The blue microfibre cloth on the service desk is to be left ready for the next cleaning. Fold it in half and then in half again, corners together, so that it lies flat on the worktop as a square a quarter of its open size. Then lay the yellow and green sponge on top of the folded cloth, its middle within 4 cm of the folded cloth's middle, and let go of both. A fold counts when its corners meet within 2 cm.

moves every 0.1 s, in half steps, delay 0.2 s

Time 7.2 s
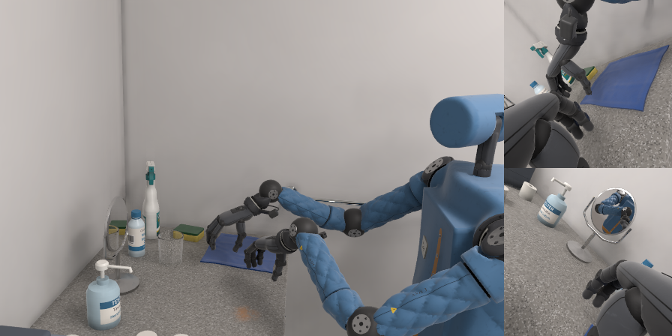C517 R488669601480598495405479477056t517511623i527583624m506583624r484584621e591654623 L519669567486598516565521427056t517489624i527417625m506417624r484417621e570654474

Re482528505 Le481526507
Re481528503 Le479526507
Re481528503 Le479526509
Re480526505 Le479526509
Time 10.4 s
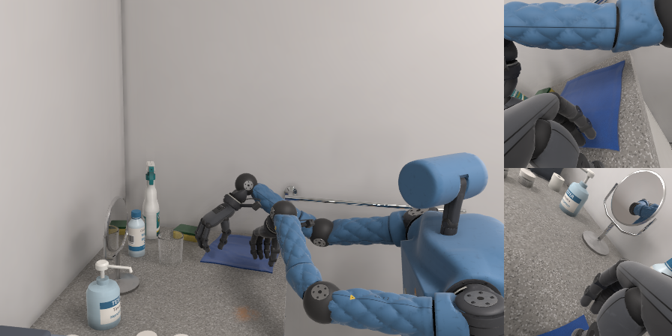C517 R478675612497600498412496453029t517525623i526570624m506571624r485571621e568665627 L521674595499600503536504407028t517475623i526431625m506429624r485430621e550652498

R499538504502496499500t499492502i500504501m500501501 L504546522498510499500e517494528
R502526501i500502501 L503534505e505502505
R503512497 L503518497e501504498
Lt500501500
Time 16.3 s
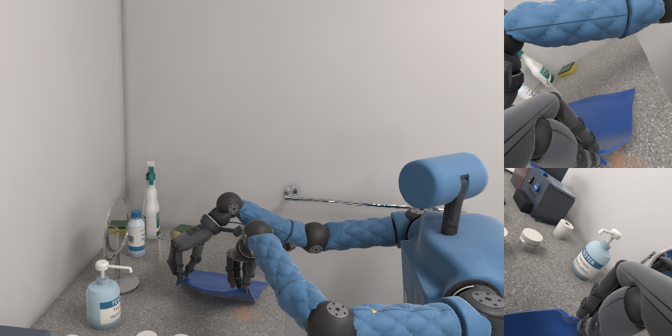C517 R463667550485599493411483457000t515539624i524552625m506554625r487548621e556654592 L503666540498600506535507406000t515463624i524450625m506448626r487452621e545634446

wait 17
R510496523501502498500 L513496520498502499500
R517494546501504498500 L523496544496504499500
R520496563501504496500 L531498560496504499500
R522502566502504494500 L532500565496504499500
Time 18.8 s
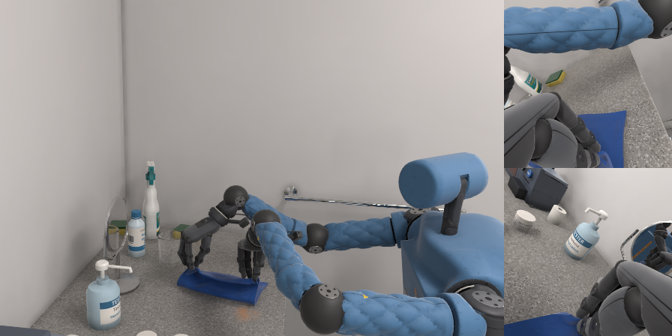C517 R468668568488599494409487460000t515539624i524552625m506554625r487548621e558660603 L511668557500600502531502405000t515463624i524451625m506448626r487452621e543633459

R511536530501500498500 L519540530498500499500
R506534516i499483493 L512534516t505470487i499515493
R503518505t504519492i499490496m500496497r500504500 L507518504t504479491i499508496m500505496r500496501
Rt503503498i500504500m500505499r499511501 L504504499t502496497i501494500m500495498r499492500
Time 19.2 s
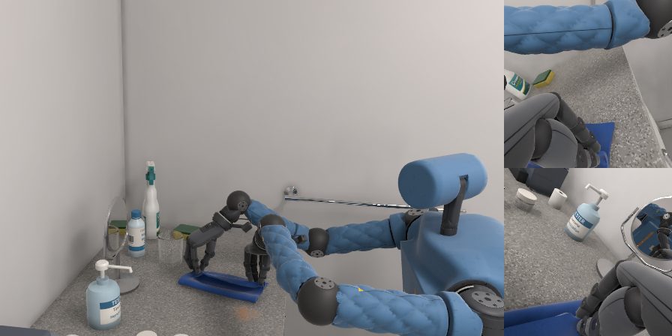C517 R471677577491599496409490460000t515539624i524552625m506554625r487548621e561666610 L515676566500600500531500405000t515463624i524451625m506448626r487452621e542634468

Rt502491500i501514501m500511500r499515501 Lt502508499i501487501m500488500r498481502
Rt502489500i501513499m500511500r499510500 Lt502511500i501486500m500488499r499485501
Rt501488500i501513498m500508500r499508499 Lt501512501i501486500m500491500r499491500
Rt500495500i500504499m500503500r500505499 Lt500505500i501494499m500496499r500498499
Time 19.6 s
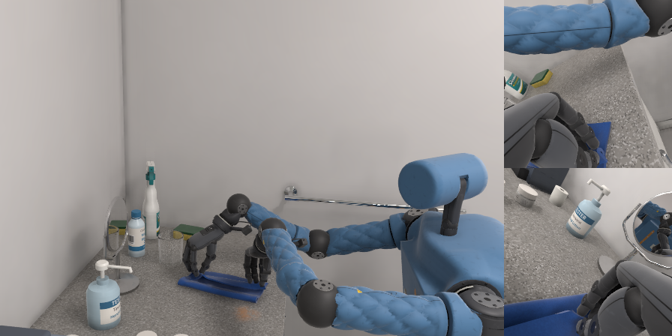C517 R471678578490599496409490460008t516535623i525559626m506561625r486559622e562668611 L516678566500600500531500405007t517464623i524443625m506440625r486440622e542636469

Lt500501500i500498500m500499500
Li500501500m500501500
Ri500499500
R504498499
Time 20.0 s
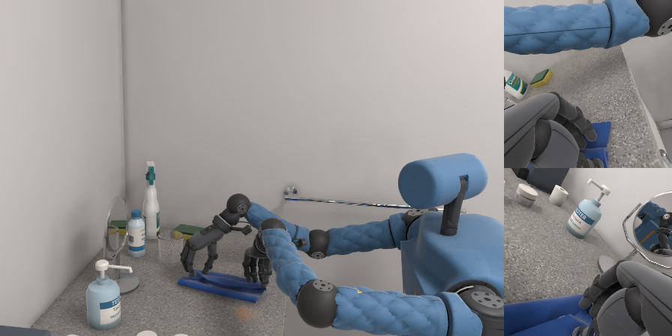C517 R471678578490599496409490460022t517527624i525566625m506566625r486565621e562668611 L516678566500600500531500405022t517472623i525434625m506434624r486435621e542636469

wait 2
R502496499
hold
R503496497 L503498497
R501496496
hold
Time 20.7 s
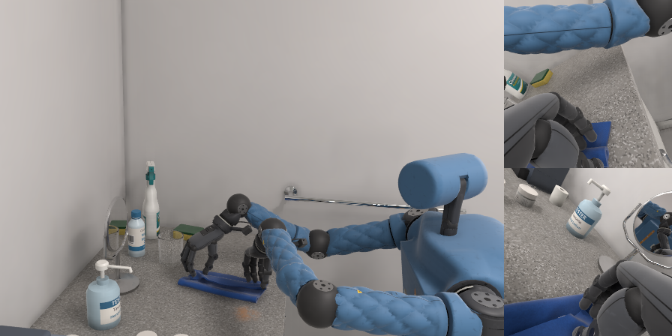C517 R471678578490599496409490460022t517528624i525566624m506566625r486566621e562668611 L516678566500600500531500405021t517472624i525434625m506435624r486435621e542636468

hold
hold
R501484490500498500500 L499482487498500499500
R495472480499498502500 L492470475496500499500
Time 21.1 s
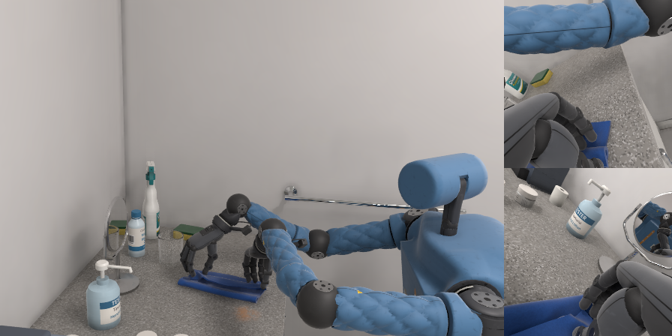C517 R471678577490599496409490460022t517528624i525566624m506566625r486566621e562668610 L516678566500600500531500405021t517472624i525434625m506435624r486435621e542636468

R484474467495494509500 L484476460490500497500
R475488462491490516500 L477490448485500496500
R473504464491490518500 L473502447483500495500
R477516469493492517500 L477512454483500495500
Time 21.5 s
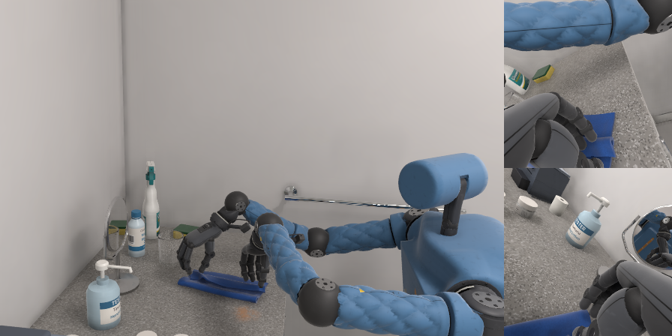C517 R468674572486599493411485457022t517528624i525566624m506566625r486566621e561665608 L513674559502600494531494405021t517472624i525434625m506435624r486435621e543634466

R488524482495494509500 L488524474
R499524496 L498530491496500499500e498512506
R504516501 L502520499e500506506
R505502503 L503502503
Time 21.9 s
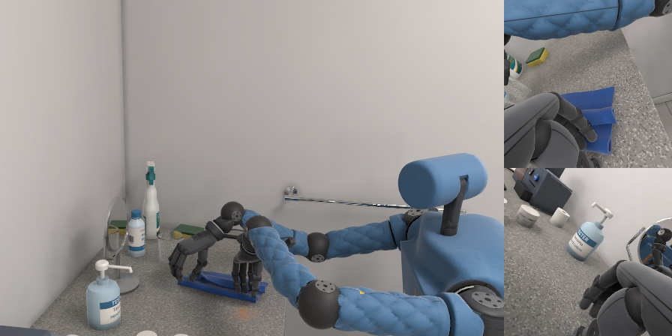C517 R463679567478597488415475453022t517528624i525566624m506566625r486566621e561668605 L509678551505599485531485406021t517472624i525434625m506435624r486435621e542634465

R510496517 L509498519
R513498537 L513498537
R516494550 L516492548
R517486550 L517486550
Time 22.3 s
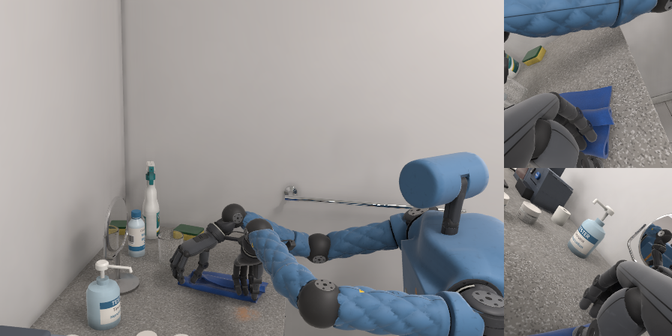C517 R464680570478597488415475453022t517528624i525566624m506566625r486566621e562669606 L510680554505599485531484406021t517472624i525434625m506435624r486435621e543634466

R517480550 L519482551
R518476548 L518476548
R517472546 L517470546
R514470539 L514470539
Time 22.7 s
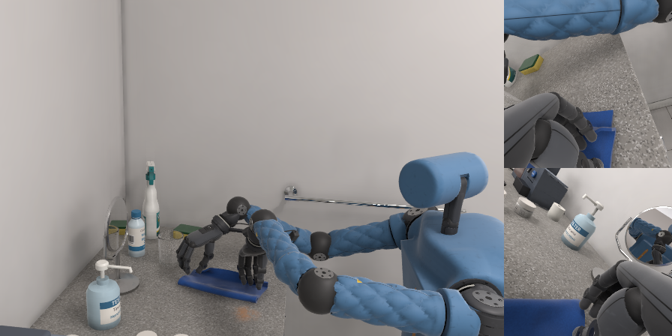C517 R467677581478597487415475454022t517528624i525566624m506566625r486566621e564671613 L513677566505599485531484406021t517472624i525434625m506435624r486435621e543633477

R510478523 L511482522
L505492505
hold
hold
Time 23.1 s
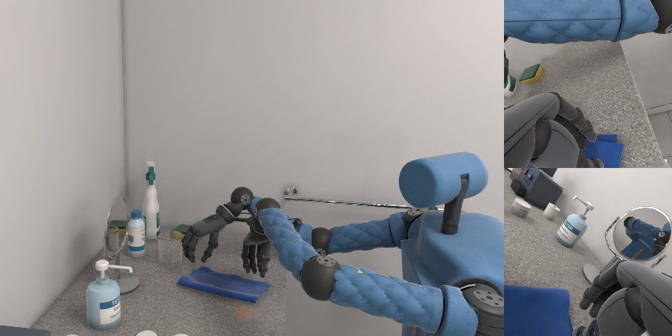C517 R469673588478597487415475454022t517528624i525566624m506566625r486566621e566669618 L515673573505599485531484406021t517472624i525434625m506435624r486435621e545631485

R502494494502510499500t500499500i500501500m500501500r500501500 L497480474504498501500t500502500i500498500m500497500r500497500e495488474
R500492492503522495500t500498500i500502500m500502500r500503500 L489462447507494504500t500503500i500497500r500496500
R499488487503528490500 L484462421513486506500m500497500
R499488489503532488500t500497500i500502500m500503500r500503500 L484470407519480507500t500502500i500498500m500498500r500498500
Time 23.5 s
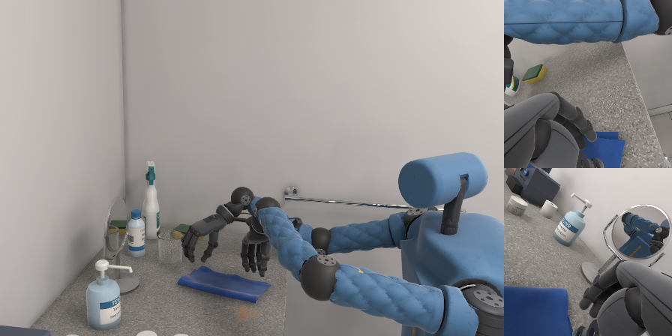C517 R469673588479597489412476458022t517527624i525566624m506566625r486566621e565669617 L514670569504599486532486406023t517473624i525433625m506434624r486433621e545629483

R501490490503532488500t500498500i500502500m500502500 L481478402520476510500t500502500i500498500m500498500r500498500
R499492489503532488500t500498500i500502500m500502500r500502500 L482480406520476510500t500502500i500498500m500498500r500498500
R499496489503532488500 L484480413516474509500t500502500m500498500e517502401
R499498489501532488500t500499500i500501500m500501500 L486482422512472508500t500502500i500498500m500498500r500498500e520496418
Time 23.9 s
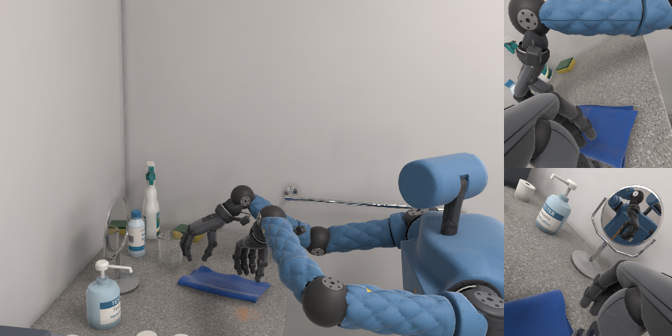C517 R468671586485599496403485480028t517525624i526569624m506569625r485569621e563667614 L510665550498600500547501412029t517476624i526430625m506431624r485430621e544628458

R499500487499532487500t500499500 L488484430511470507500
R499502487502532486500t500499500i500501500m500501500r500501500 L488486437509470506500t500502500m500498500
R499506487502532486500 L490486445507468506500i500499500m500499500
R497512487499532487500t500499500i500501500m500501500 L491488450505468505500t500502500i500499500m500499500r500499500
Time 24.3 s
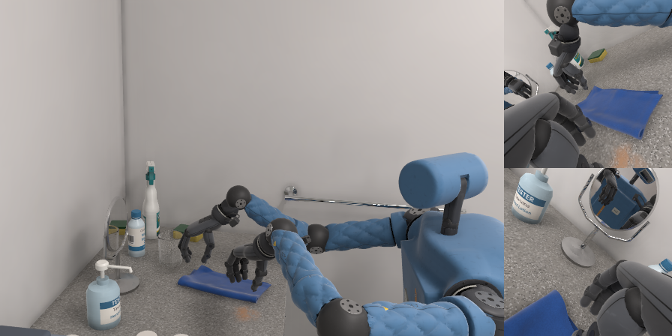C517 R468672584496600499400496507030t517523624i526570624m506570625r485571621e559661606 L505661532490599510566514426033t517478623i526428625m506428625r485428621e549628435

R496528491497528487500 L492490454503470505500t500501500
R498540493499524487500 L493490459503472505500t500501500i500499500m500499500
R499542498500516492500 L496492468503478503500
R498536499499506496500 L498494479501486502500
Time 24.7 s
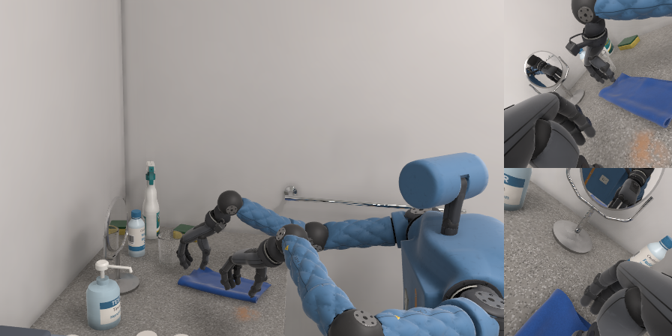C517 R467677581505600498404506527032t516523624i526571625m506571625r485571621e557657600 L503659523485598511579519442035t517479623i526427625m506427625r485427621e552628430

R499522502499502498500 L499496489
L501498498500498500500
R504498501
hold
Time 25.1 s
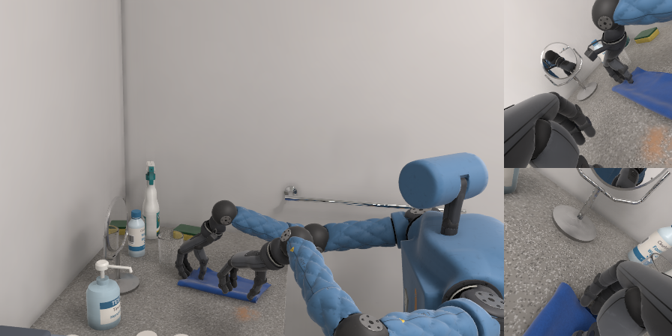C517 R466683581509600497406509532032t516523624i526571624m506571625r485571621e557657597 L502659519482598511584521450036t517479623i526427625m506427625r485427621e553628426

hold
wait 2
L503498503e499494504
hold
Ri500501501
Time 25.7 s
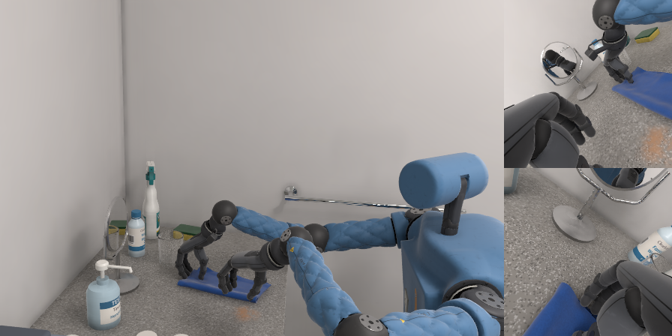C517 R466683581509600497406509532032t516523624i526571624m506571625r485571621e557657597 L502659519482598511584521450036t517479623i526427625m506427625r485427621e553628426

Rm500501500
hold
R506488502500498500500
R510468503499494502500
R519460507500486506500
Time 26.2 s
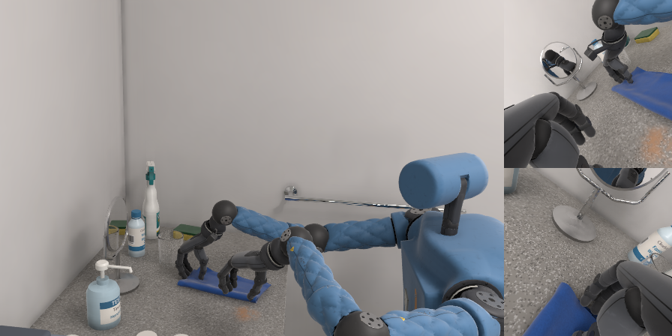C517 R466683581509600497406509531032t516523624i526572625m506571624r485571621e557658597 L502659519482598511584521450036t517479623i526427625m506427625r485427621e554627427

R532472513500478508500i500499499
R539490517500470508500e521540553
R541496517501468511500m500499500
R541496517501468511500
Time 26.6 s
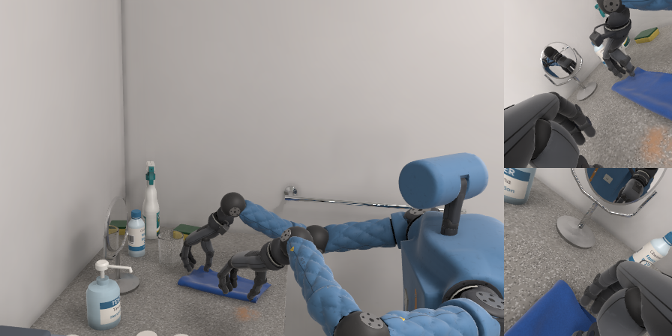C517 R471677583504600498402505519032t516523624i526571625m506572624r485571621e558661602 L502659519482598511584521450036t517479623i526427625m506427625r485427621e554627427

R541496515499468510500
R539498517499468510500
R539504517500470508500
R532514513500476506500
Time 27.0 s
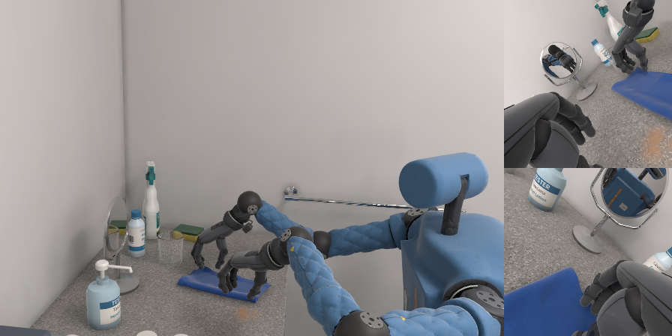C517 R479677587496600499400496495032t516523624i526571624m506571624r485571621e565670614 L502659519482598511584521450036t517479623i526427625m506427625r485427621e554627427

R517526507499486504500
R506526502
R502512501
hold
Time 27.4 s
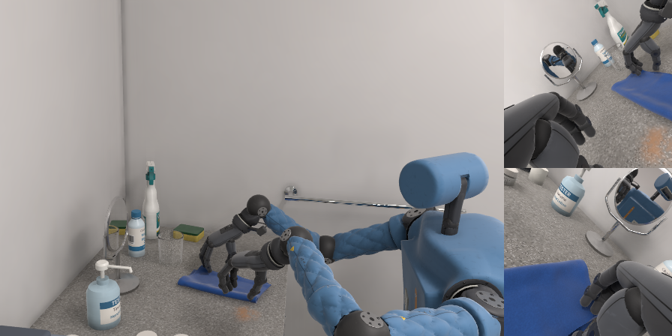C517 R484682589492600498402491480032t516523624i526571624m506571624r485571621e571678621 L502659519482598511584521450036t517479623i526427625m506427625r485427621e554627427

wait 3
R502498499
R503500497
R501502496
R501504496
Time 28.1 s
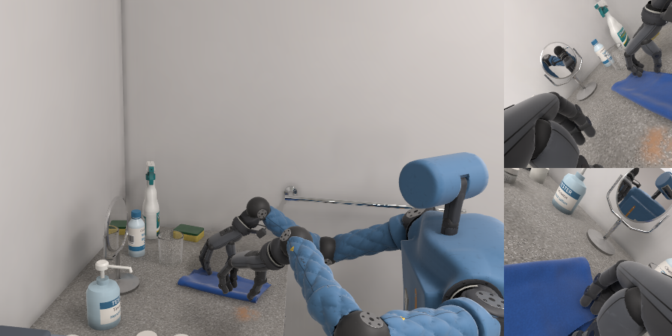C517 R484683589492600498402492480032t516523624i526571624m506571624r485571621e571678621 L502659519482598511584521450036t517479623i526427625m506427625r485427621e554627427

R502504499
R502504499m500501500
R502506501t501498500i500503500m500503500r500502500
R500506500t501497500
R498504499t501495500i500505500m500505500r500503500
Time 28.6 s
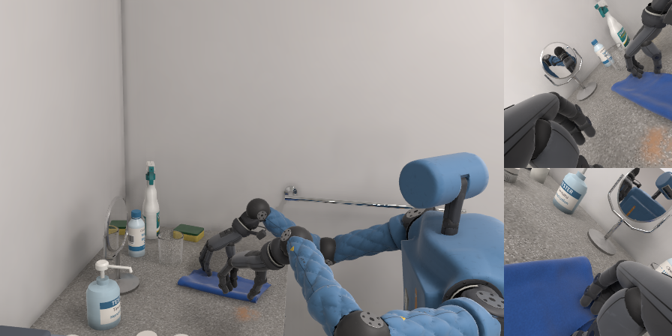C517 R484684588492600498402491480031t516523623i526571624m506571624r485571621e571679620 L502659519482598511584521450036t517479623i526427625m506427625r485427621e554627427

Rt501495500
R498506499t501493501i501506501m500506501r500503500
R498504499m500505501
R499504498t501492501i501506501m500507501r500503500
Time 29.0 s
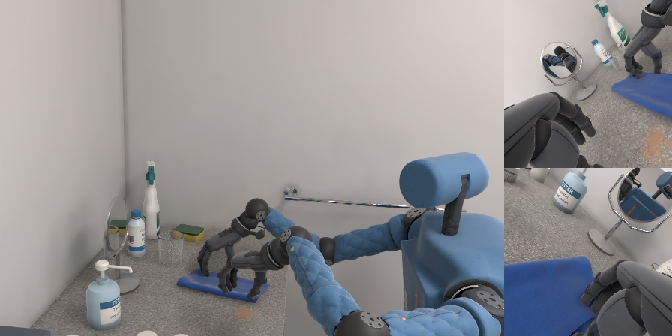C517 R483684588492600498402492480038t517520623i526574624m506574624r485574621e571678620 L502659519482598511584521450036t517479623i526427625m506427625r485427621e554627427

Ri500504500
R500506500t501493500r500502500
R502506501
Rm500501500
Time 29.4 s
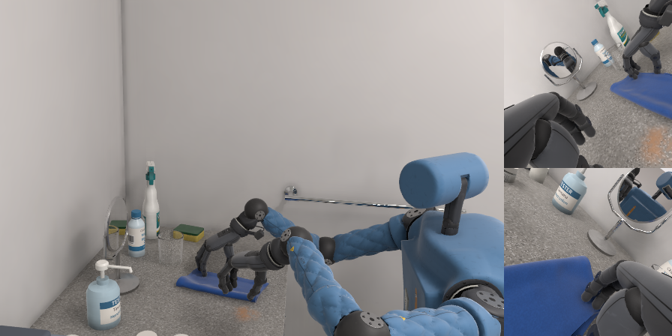C517 R482684588492600498402492480047t517516624i527580625m506580625r485577621e570678620 L502659519482598511584521450036t517479623i526427625m506427625r485427621e554627427

Rt500504500i500498500m500499500r500497500
Rt501512499i500494499m500496499
R502506501500502500500t501510499m500497499
R499506502500506500500t500503500i500498500m500499500r500501500
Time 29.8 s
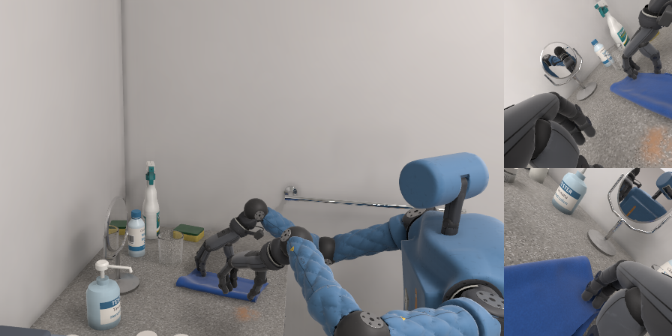C517 R482684588492600498402492480048t517516624i527580625m506581625r485577621e570678620 L502659519482598511584521450036t517479623i526427625m506427625r485427621e554627427

R499504502500508500500t500493500i500503500m500501500r500504500
R499504502502508501500t499490501m500502501r500505500
R501506502502508501500t499489500i500504500
R503504503500508500500t499490501
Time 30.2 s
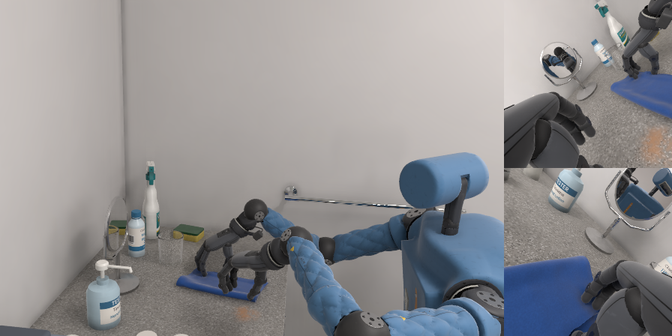C517 R481684588492600499402491485042t517520623i526578624m506579624r485579621e570678619 L502659519482598511584521450036t517479623i526427625m506427625r485427621e554627427

R503506503500506500500t500491500m500501500
R503506503500504500500t500492501m500501500
hold
hold
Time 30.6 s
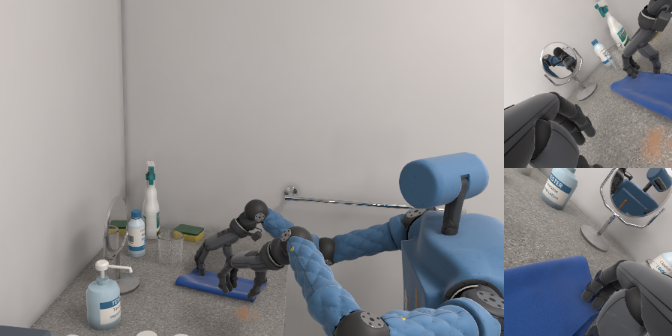C517 R481684589491600499401491489049t517514623i527580625m506580625r484580621e570678619 L502659519482598511584521450036t517479623i526427625m506427625r485427621e554627427

Ri500499500m500501500
R502488501
R502468501
R493462496499508498500t500506500i500495500m500495500r500495500
R478472490498522493500t500510500
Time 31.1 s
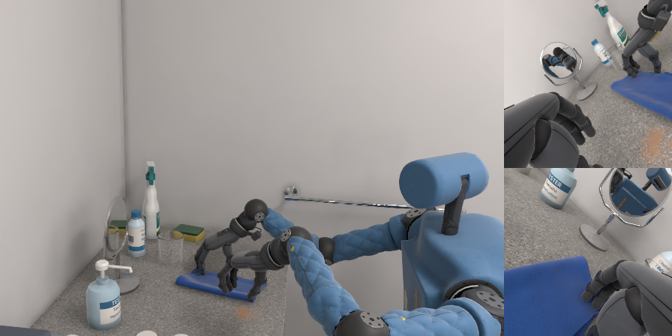C517 R481682589492600499401492489054t517509624i527580625m506581625r484580621e569676618 L502659519482598511584521450036t517479623i526427625m506427625r485427621e554627427

R466486487499530489500t500511500i500495500m500495500r500495500
R463494484499532489500t500504499i500495500m500495500r500495500
R464498486501532490500t500505499m500495500
R466498487501532490500t500505499m500498500r500497500
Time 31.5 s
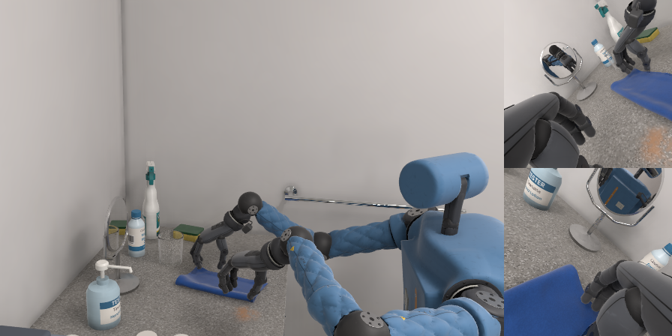C517 R477677587497600499400497503042t517517624i526575625m506576625r485576621e564670613 L502659519482598511584521450036t517479623i526427625m506427625r485427621e554627427

R466500487498532491500t501515498i499493499m500497499
R466506487498530491500t500499500i500499500m500499500
R476518489500522494500t501506499i500495499m500496499
R491528495501512498500t500494501i500503500m500500501
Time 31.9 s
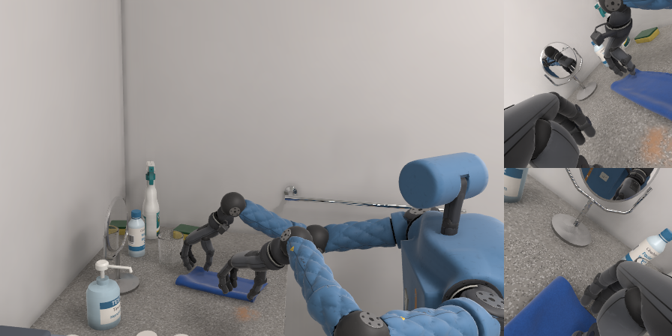C517 R468678584505600497404506527030t517524623i526570624m506572624r485572621e558659602 L502659519482598511584521450036t517479623i526427625m506427625r485427621e554627427

R500526500
R501512502
R504502501m500501500
Ri500501501
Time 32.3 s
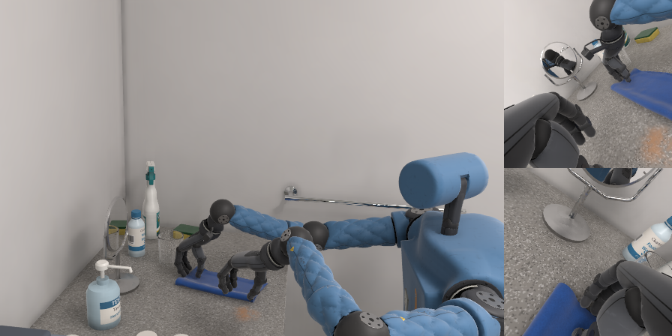C517 R465683582508600497408509538029t517524623i526570624m506570625r485572621e557655595 L502659519482598511584521450036t517479623i526427625m506427625r485427621e554627427

hold
R504500501m500501500
Rt499499500
R504502501
Rm500502500
R504502501t500504500i499494499m500496500r500495500
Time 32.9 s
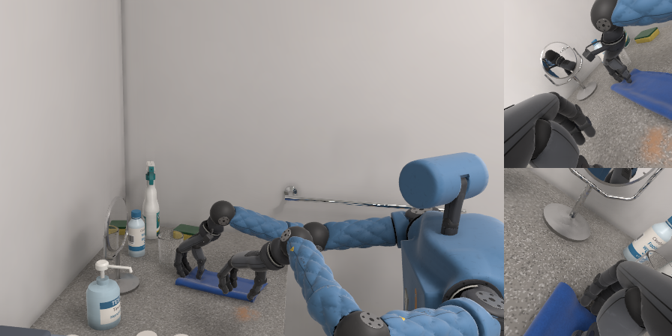C517 R465684582508600497408509537031t517523623i526571625m506570624r485572621e557656596 L502659519482598511584521450036t517479623i526427625m506427625r485427621e554627427

hold
hold
R504504499t500504500i500496500m500496500r500495500
Rt500504500r500495500
R504502501t500504500i500497501m500497501
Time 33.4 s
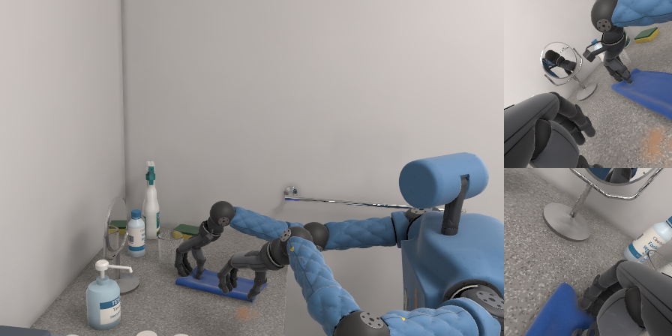C517 R465684582508600497408509537024t517526623i525566624m506566624r486567621e557656596 L502659519482598511584521450036t517479623i526427625m506427625r485427621e554627427

Rt500505500i500496500m500497501r500495500
Rt500505500i500496500m500496501r500495500
R504504501t500505500i499495500m500496500r500495500
Rt501506500i500495500m500495500r500495500
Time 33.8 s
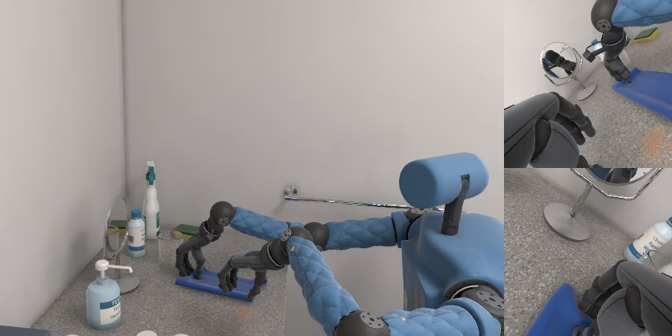C517 R465684582508600497408509537018t516528624i525562625m506562624r486562621e557656595 L502659519482598511584521450036t517479623i526427625m506427625r485427621e554627427

Rt501507500i500495500m500495500r500495500
Rt501505499i499494499r500495500
R504504501t501502499i499494500m500495500r500495500
Ri499494500m500495500r500495500
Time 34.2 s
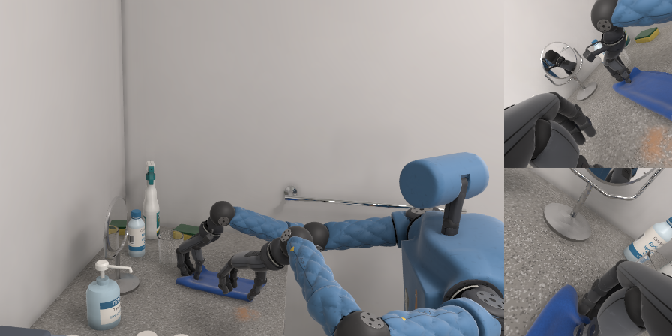C517 R465684582508600497408509537009t516531625i524557625m506556625r487555621e557656595 L502659519482598511584521450036t517479623i526427625m506427625r485427621e554627427

R504502501i499493499m500495500r500495500
Ri499493498m500494499
R506504502t501508498m500498498
Rt502518495i499490496m500496497
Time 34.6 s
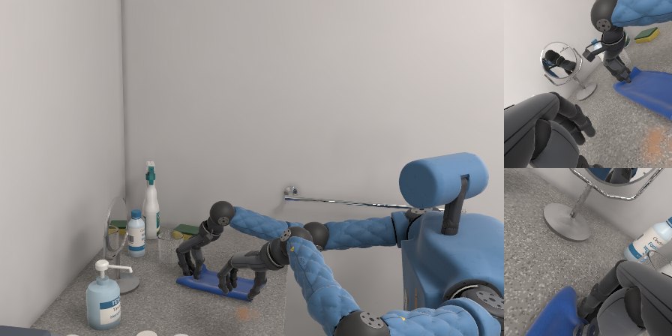C517 R465684582508600497408509537006t516529624i524552625m506553625r487549621e557656595 L502659519482598511584521450036t517479623i526427625m506427625r485427621e554627427

Rt503527491i499485494m500494496
Rt503530489i499483493m500492496
hold
hold
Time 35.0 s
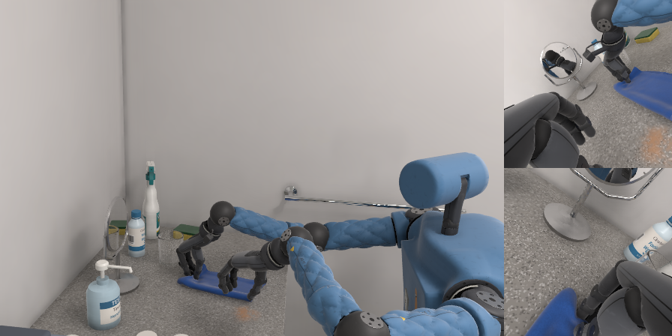C517 R465684582508600497408509537003t517532624i524551625m506552624r487548621e557656596 L502659519482598511584521450036t517479623i526427625m506427625r485427621e554627427

Rt503528489i499483492m500491496
hold
hold
R508480500501500502500
R513458497503500505500
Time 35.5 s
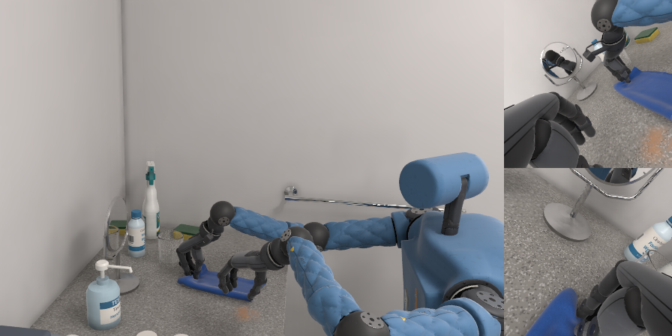C517 R465684582508600497408509537001t517533624i524551625m506551625r487548621e557656596 L502659519482598511584521450036t517479623i526427625m506427625r485427621e554627427

R522436494504500509500
R532424490505500512500
R541424486504500516500
R550430484504498518500e507512529
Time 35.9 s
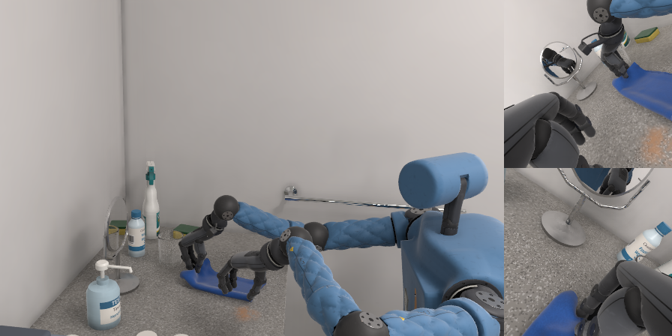C517 R467676582504600498407505538001t517534624i524551625m506552625r487548621e557656597 L502659519482598511584521450036t517479623i526427625m506427625r485427621e554627427

R563444480505498518500e511514544
R575460475505498520500e513514553
R580484472505498520500e518518555
R583504471504498518500e521528545
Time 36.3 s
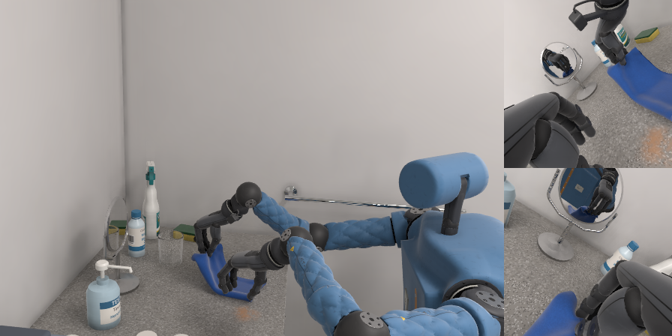C517 R479661577489599503408488537001t517535623i524552625m506552625r487548621e560661608 L502659519482598511584521450036t517479623i526427625m506427625r485427621e554627427

R580524472502496515500e523542531
R573542474503496511500 L502498501
R562554477502498509500
R553560481502500507500
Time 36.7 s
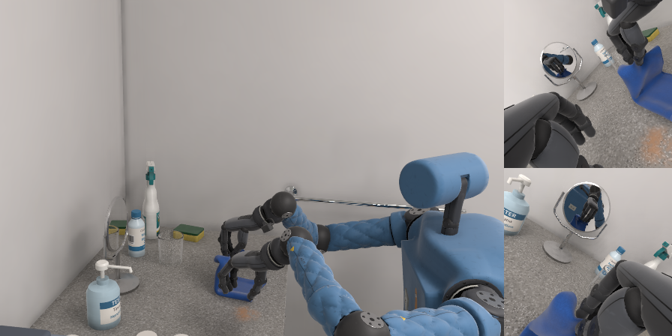C517 R494662572476597505409476534001t516535623i524552625m506552625r487548621e563667615 L502659519482598511584521450036t517479623i526427625m506427625r485427621e554627427

R537556487501500504500
R523544492499498502500
R513526497
hold
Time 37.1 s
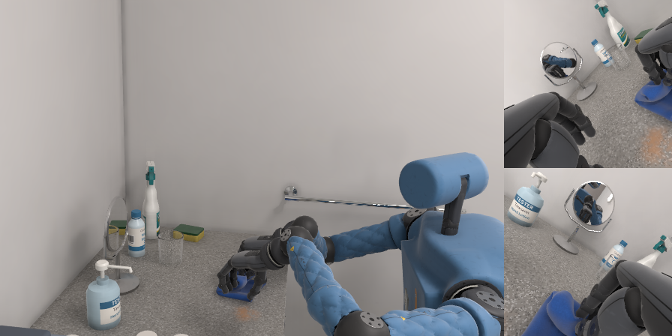C517 R505675568470595506411470533001t516535623i524552625m506552626r487548621e569678617 L502659519482598511584521450036t517479623i526427625m506427625r485427621e554627427

hold
hold
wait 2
R499498502
hold
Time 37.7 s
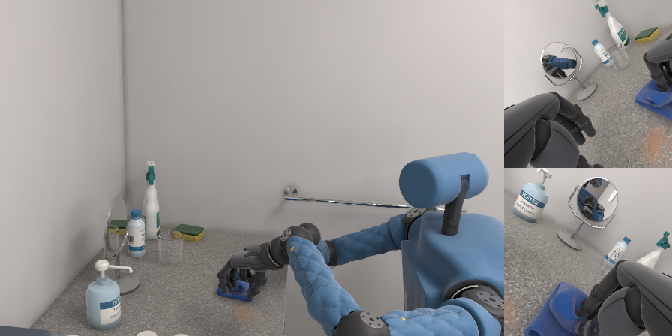C517 R506678568470595506410470533000t516535623i524552625m506552626r487548621e571680618 L502659519482598511584521450036t517479623i526427625m506427625r485427621e554627427

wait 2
Rt503523491i499484493m500493496r500501500
Rt502510496i500498498m500503498r499508500
Rt501495500i501512500m500512500r498518500
Rt500489501i502516500m500516500r498520500
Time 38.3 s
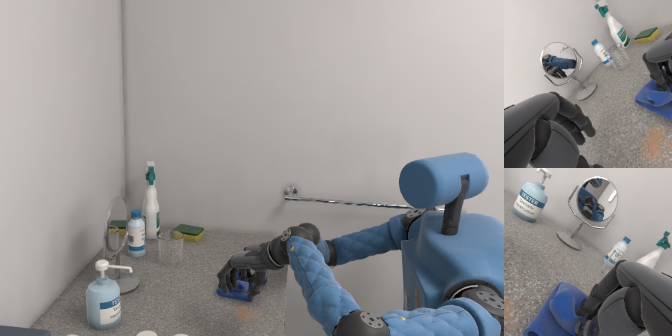C517 R506678568470595506410470533001t516535623i524552625m506552626r487548621e571680618 L502659519482598511584521450036t517479623i526427625m506427625r485427621e554627427

Rt500486501i502516499m500515499r499514500
Ri501510499m500508499r499507500
Rt500496500i500503499m500502499
hold
